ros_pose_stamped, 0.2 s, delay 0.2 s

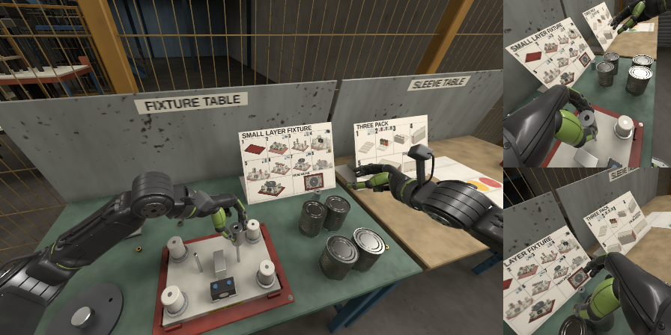R 519 -305 240, 56 60 -57, 74 -68 1, 60, tips 15 9 124, 24 85 125, 6 84 125, -10 40 66, -21 39 60. L 382 34 186, -21 -38 -90, -87 50 -1, 23, tips 15 -26 124, 24 -62 125, 7 -66 125, -10 -43 56, -22 -42 51. Base. Camera 110 -1 583, 80 0 -60, 0 -100 0
right_pose: {position: {x: 0.5188, y: -0.3046, z: 0.2399}, orientation: {x: -0.812, y: -0.358, z: -0.424, w: 0.183}}
right_gripper: {position: 0.0604}
right_thumb: {thumb_x: 0.0146, thumb_y: 0.0088, thumb_z: 0.1243}
right_index: {index_x: 0.0240, index_y: 0.0846, index_z: 0.1255}
right_middle: {middle_x: 0.0058, middle_y: 0.0838, middle_z: 0.1250}
right_ring: {ring_x: -0.0097, ring_y: 0.0401, ring_z: 0.0658}
right_little: {little_x: -0.0213, little_y: 0.0387, little_z: 0.0599}
left_pose: {position: {x: 0.3818, y: 0.0341, z: 0.1855}, orientation: {x: 0.488, y: -0.844, z: 0.116, w: 0.193}}
left_gripper: {position: 0.0228}
left_thumb: {thumb_x: 0.0150, thumb_y: -0.0261, thumb_z: 0.1241}
left_index: {index_x: 0.0239, index_y: -0.0620, index_z: 0.1248}
left_middle: {middle_x: 0.0065, middle_y: -0.0659, middle_z: 0.1254}
left_ring: {ring_x: -0.0105, ring_y: -0.0427, ring_z: 0.0562}
left_little: {little_x: -0.0218, little_y: -0.0416, little_z: 0.0512}
base: {forward: 0.0000, left: 0.0000, turn_left: 0.000}

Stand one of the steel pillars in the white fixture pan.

right_pose: {position: {x: 0.5189, y: -0.3051, z: 0.2397}, orientation: {x: -0.811, y: -0.358, z: -0.424, w: 0.183}}
right_gripper: {position: 0.0605}
right_thumb: {thumb_x: 0.0145, thumb_y: 0.0089, thumb_z: 0.1243}
right_index: {index_x: 0.0239, index_y: 0.0850, index_z: 0.1254}
right_middle: {middle_x: 0.0057, middle_y: 0.0845, middle_z: 0.1250}
right_ring: {ring_x: -0.0098, ring_y: 0.0400, ring_z: 0.0657}
right_little: {little_x: -0.0211, little_y: 0.0386, little_z: 0.0599}
left_pose: {position: {x: 0.3789, y: 0.0352, z: 0.1755}, orientation: {x: 0.489, y: -0.845, z: 0.110, w: 0.185}}
left_gripper: {position: 0.0079}
left_thumb: {thumb_x: 0.0158, thumb_y: -0.0453, thumb_z: 0.1183}
left_index: {index_x: 0.0225, index_y: -0.0552, index_z: 0.1228}
left_middle: {middle_x: 0.0053, middle_y: -0.0542, middle_z: 0.1206}
left_ring: {ring_x: -0.0107, ring_y: -0.0430, ring_z: 0.0561}
left_little: {little_x: -0.0211, little_y: -0.0407, little_z: 0.0518}
base: {forward: -0.0002, left: 0.0002, turn_left: 0.000}
